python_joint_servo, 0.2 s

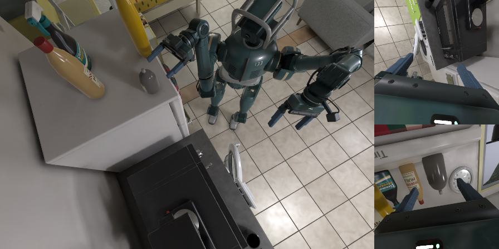R joints 99 -14 11 105 -46 -106 158, 441 -321 667, 88 -46 -9, 46 89 1, 96. L joints 152 26 -117 62 -50 90 -126, 502 173 568, 46 -17 -87, 26 -91 32, 110. Torso joints 450. Camera 785 -69 1215, -27 -16 -95, -29 95 -7
right.servo_j([1.723, -0.247, 0.189, 1.834, -0.798, -1.850, 2.750])
right.gripper.move(0.096)
left.servo_j([2.658, 0.446, -2.043, 1.089, -0.868, 1.575, -2.200])
left.gripper.move(0.110)
torso.move(0.450)

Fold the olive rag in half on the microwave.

right.servo_j([1.738, -0.257, 0.171, 1.842, -0.828, -1.882, 2.745])
